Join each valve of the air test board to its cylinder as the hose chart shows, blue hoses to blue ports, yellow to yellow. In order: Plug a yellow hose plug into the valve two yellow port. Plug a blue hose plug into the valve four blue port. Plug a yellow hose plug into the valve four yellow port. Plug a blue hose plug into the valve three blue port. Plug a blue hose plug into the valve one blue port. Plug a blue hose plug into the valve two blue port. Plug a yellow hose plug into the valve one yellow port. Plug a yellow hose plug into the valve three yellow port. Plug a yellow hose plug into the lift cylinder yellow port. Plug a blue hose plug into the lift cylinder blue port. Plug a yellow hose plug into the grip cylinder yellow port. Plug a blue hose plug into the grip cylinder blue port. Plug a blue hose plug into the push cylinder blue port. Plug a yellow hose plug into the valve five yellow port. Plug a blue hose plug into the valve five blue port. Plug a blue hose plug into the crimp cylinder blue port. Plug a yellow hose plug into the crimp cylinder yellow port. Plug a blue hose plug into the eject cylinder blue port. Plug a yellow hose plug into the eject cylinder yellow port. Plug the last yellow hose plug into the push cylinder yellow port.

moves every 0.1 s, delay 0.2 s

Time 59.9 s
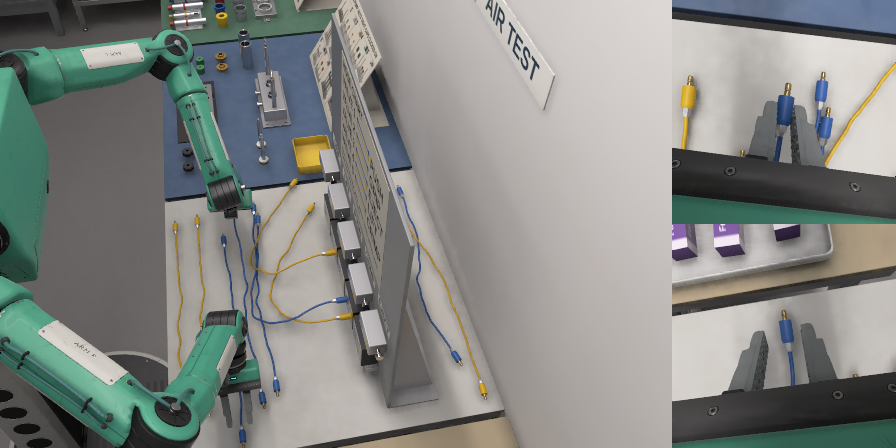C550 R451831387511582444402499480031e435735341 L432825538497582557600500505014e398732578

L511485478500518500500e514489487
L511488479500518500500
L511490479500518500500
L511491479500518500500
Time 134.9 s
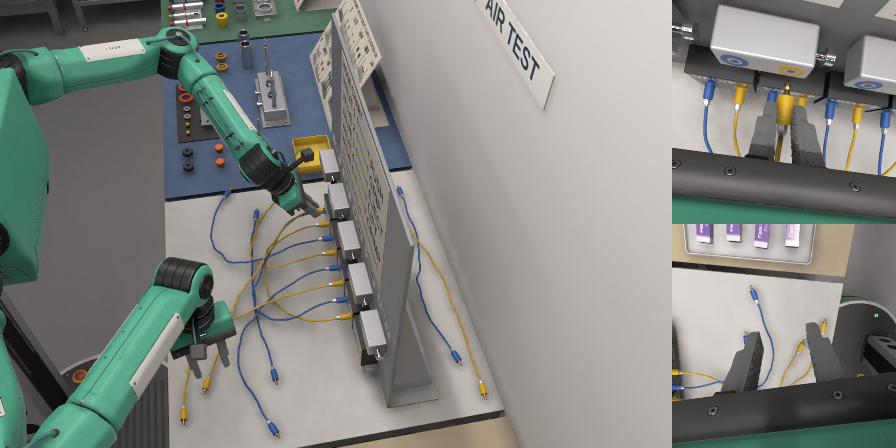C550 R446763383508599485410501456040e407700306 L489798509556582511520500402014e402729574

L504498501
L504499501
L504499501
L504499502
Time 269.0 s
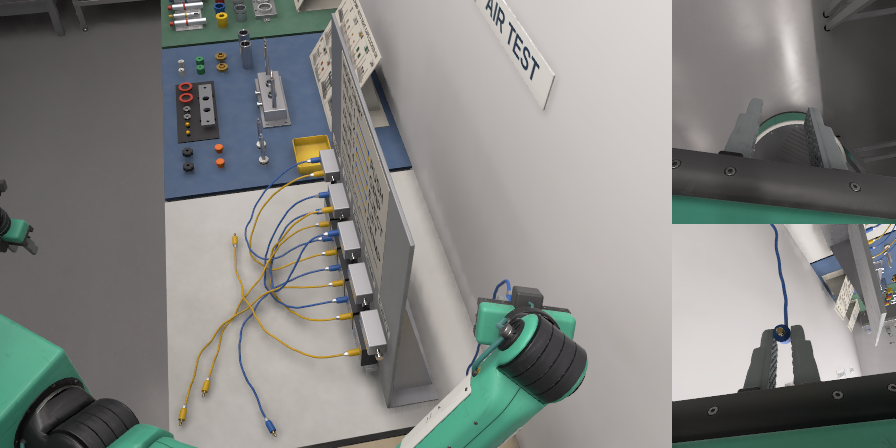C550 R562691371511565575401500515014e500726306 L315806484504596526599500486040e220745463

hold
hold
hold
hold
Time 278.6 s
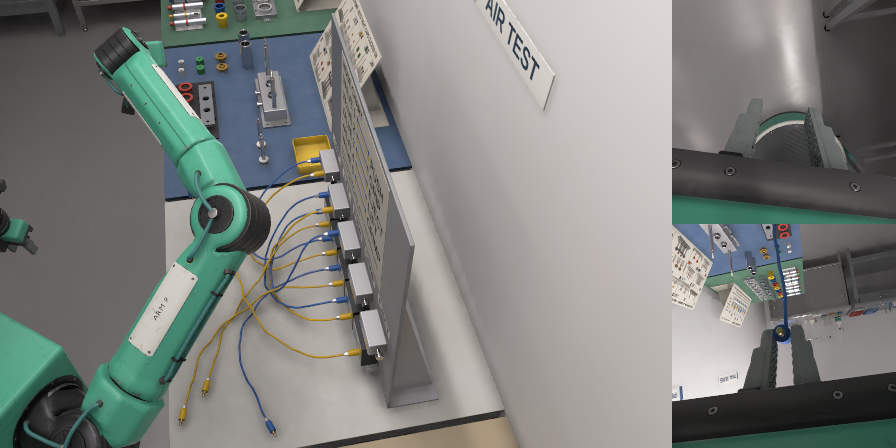C550 R402698524487558581401501484014e461689406 L315806484504596526599499486040e220744463

hold
hold
hold
hold
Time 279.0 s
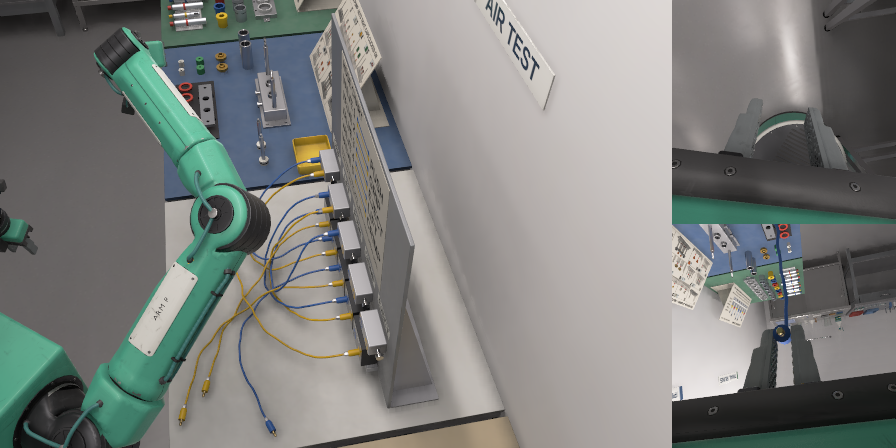C550 R402698524487558581401501484014e461689406 L315806484504596526599499486040e220744463

hold
hold
hold
hold
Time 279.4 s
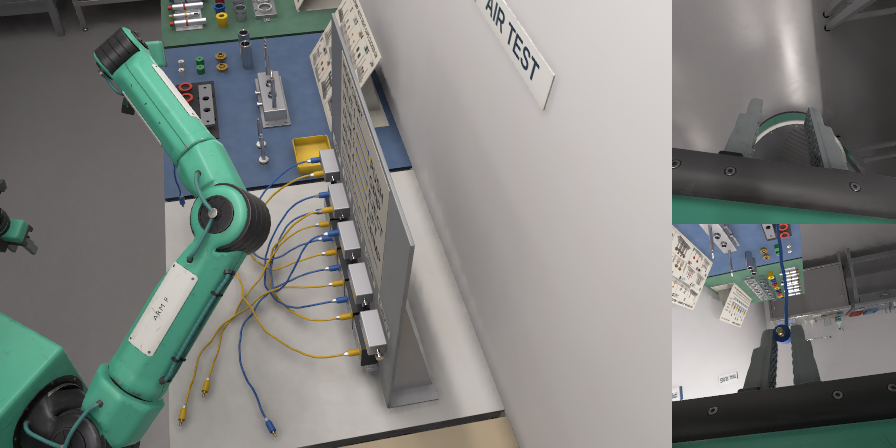C550 R402698524487558581401501484014e461689406 L315806484504596526599499486040e220744463

hold
hold
hold
hold
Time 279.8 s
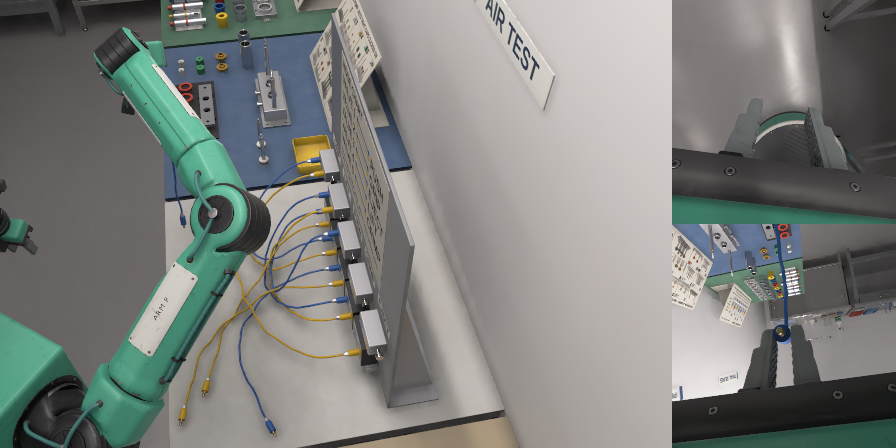C550 R402698524487558581401501484014e461689406 L315806484504596526599499486040e220744463

hold
hold
hold
hold
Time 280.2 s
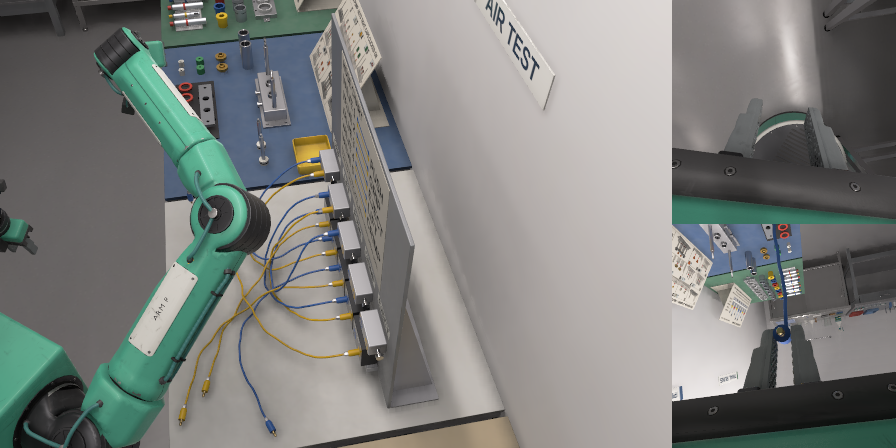C550 R402698524487558581401501484014e461689406 L315806484504596526599499486040e220744463

hold
R501505495e503500498
R501513491
R502522486
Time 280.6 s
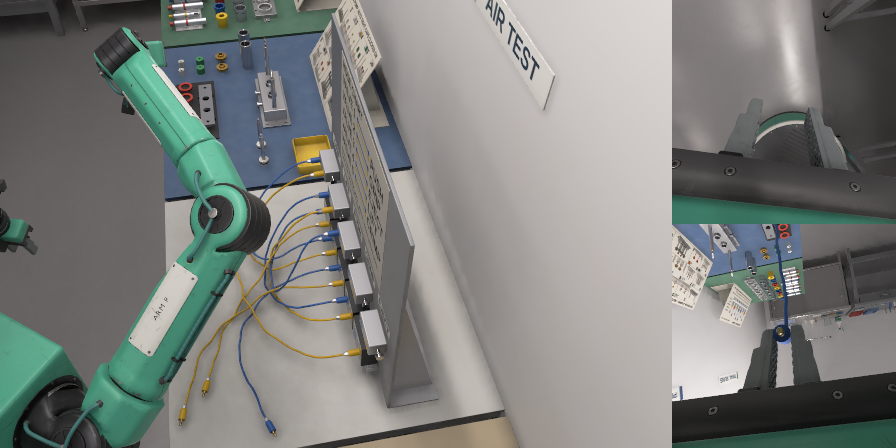C550 R402698524487558581401501484014e461689405 L315806484504596526599499486040e220744463

R503528482
R505535477498499500500
R505537473497499500500
R505537470495499499500e517506486
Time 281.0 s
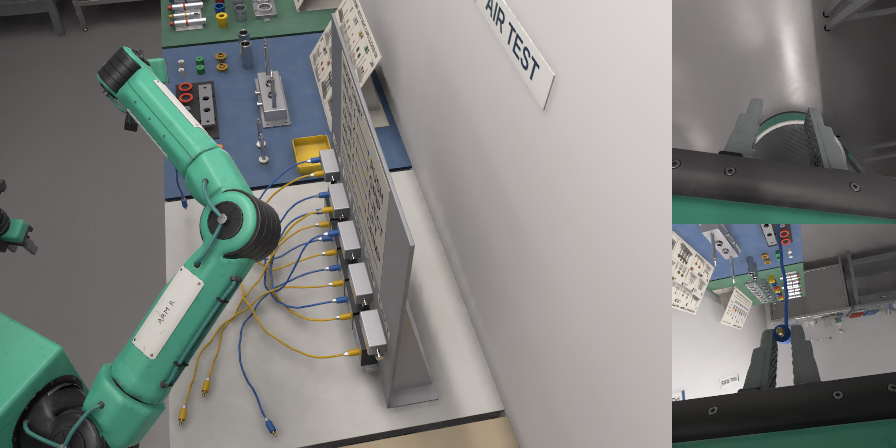C550 R403708519488558581401501484014e468691401 L315806484504596526599499486040e220744463

R504535468494499499500
R503534467493498499500
R505535467493498498500
R507535468492498498500
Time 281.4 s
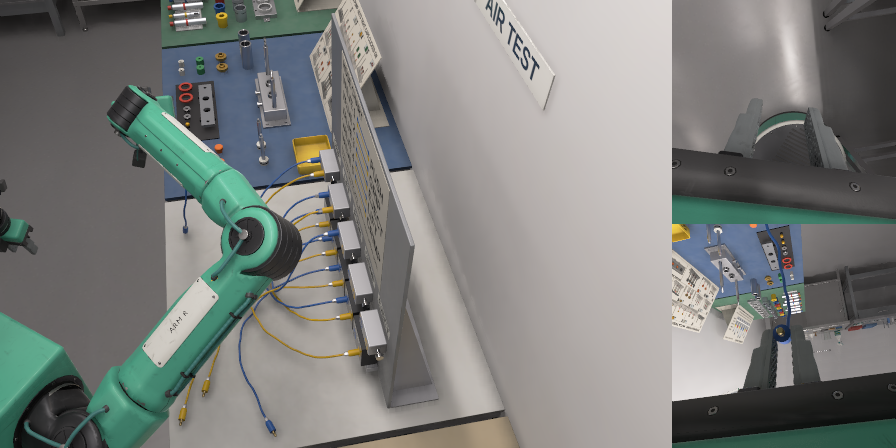C550 R405723507487563577402501483014e476694395 L315806484504596526599499486040e220744463

R507534468492498499500
R506533467491498499500e512507489
R506534465491498498500
R506533465491498498500
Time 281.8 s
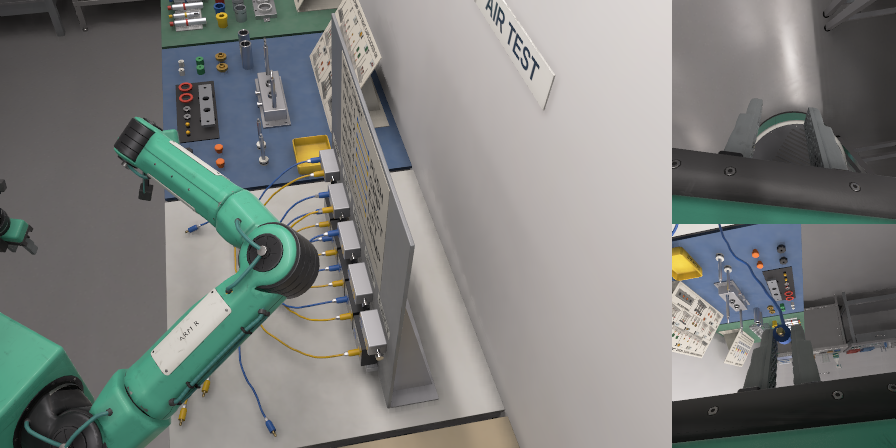C550 R407738494486571569402501480014e482698390 L315806484504596526599499486040e220744463

R507533464491498498500
R510533464491498498500
R511533464492498498500e513509485
R513532463492498499500
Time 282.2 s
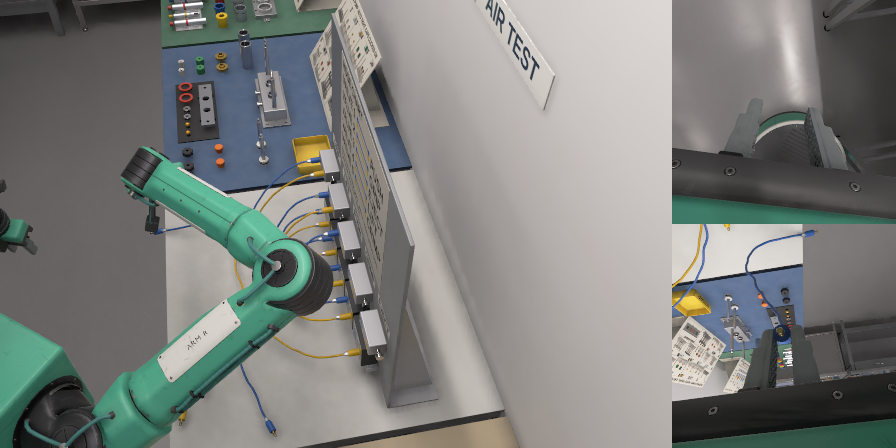C550 R410752480487580559403501477014e487701384 L315806484504596526599499486040e220744463

R515531463492498499500
R515531463492499498500
R515531464493499498500
R515531465494499499500e513513480
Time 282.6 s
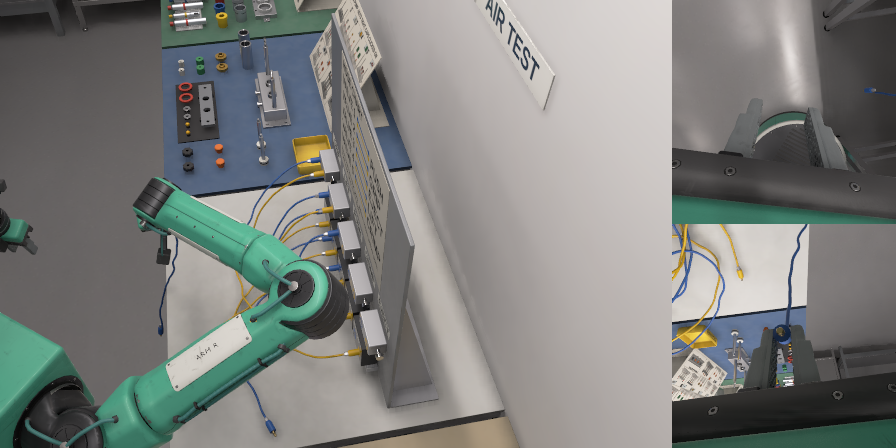C550 R416766465487586549403501474014e493706377 L315806484504596526599499486040e220744463

R516531465495499499500
R516530467496499499500
R516527471
R514522477
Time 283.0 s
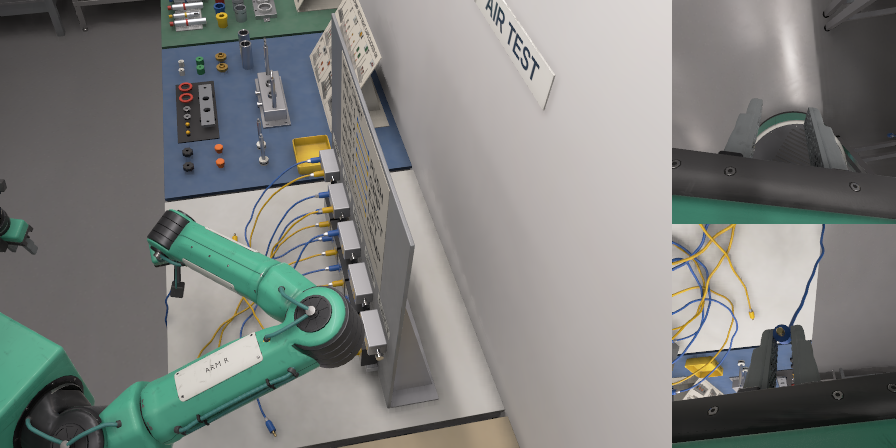C550 R423779451489590542404501472014e499712368 L315806484504596526599499486040e220744463

R512516482
R509511486e504507486
R507508489
hold
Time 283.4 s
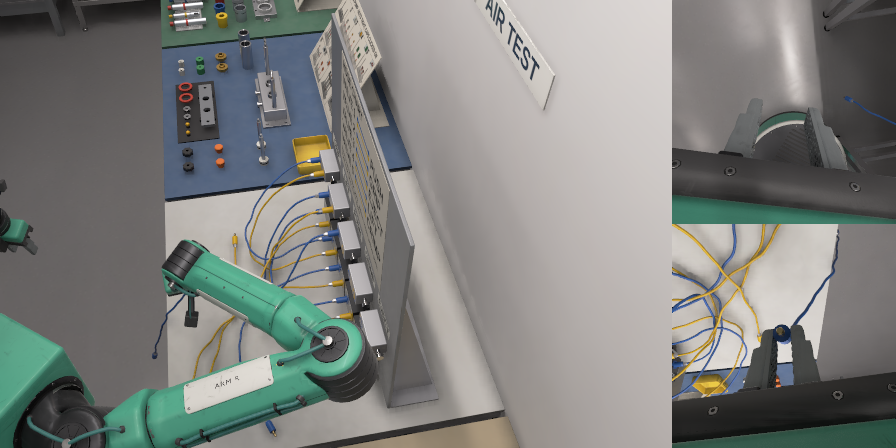C550 R428788443488591541404500472014e503718360 L315806484504596526599499486040e220744463

hold
R500499499
hold
hold
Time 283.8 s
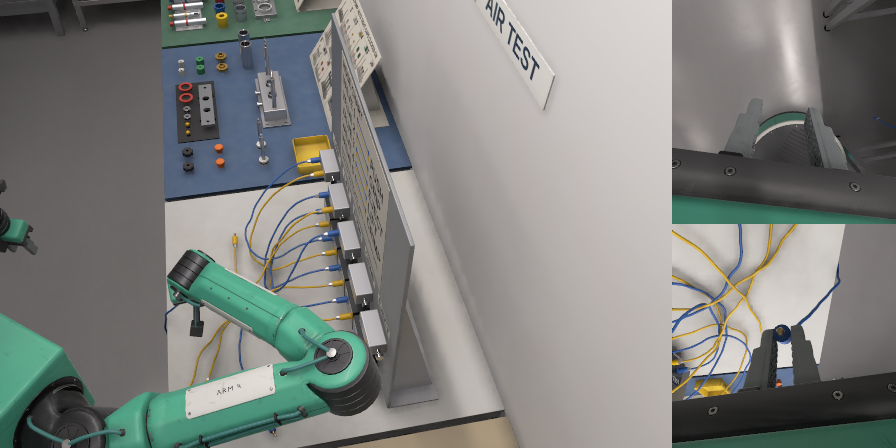C550 R430790441489591541404500472014e504719358 L315806484504596526599500486040e220744463

hold
hold
R499499500
hold
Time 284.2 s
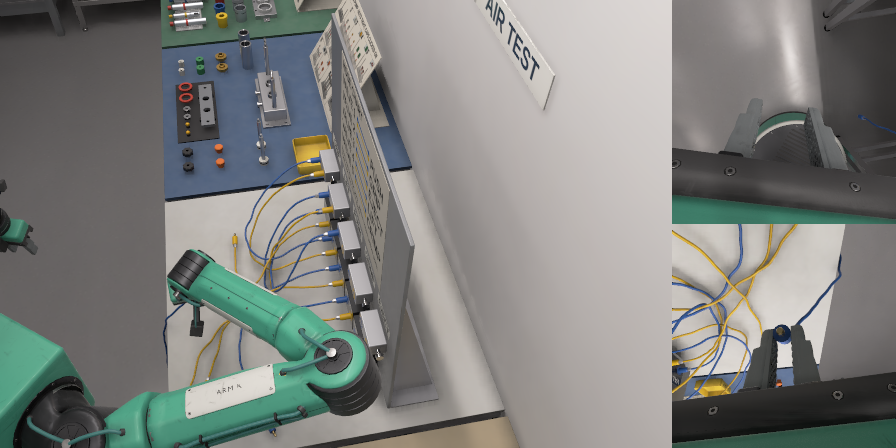C550 R430790441489591541404500472014e504719358 L315806484504596526599500486040e220744463

hold
hold
hold
hold
